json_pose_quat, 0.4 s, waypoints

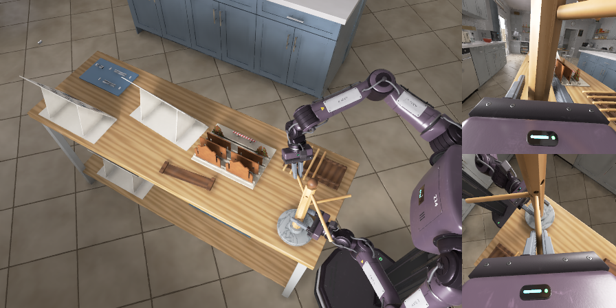R 542 -103 1163, -21 41 -88, 89 46 0, 11. L 504 -7 1015, 95 -30 0, -30 -95 0, 57. Base. Camera 599 615 2375, 16 -52 -84, -96 -26 -2
{"right": {"position": [0.542, -0.103, 1.163], "rotation": [0.205, -0.505, -0.829, -0.125], "gripper": 0.011}, "left": {"position": [0.504, -0.007, 1.015], "rotation": [0.109, 0.699, -0.109, 0.698], "gripper": 0.057}, "base": [0.000, 0.000, 0.000]}

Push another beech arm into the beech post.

{"right": {"rotation": [0.204, -0.505, -0.829, -0.126], "gripper": 0.000}, "left": {"gripper": 0.028}}
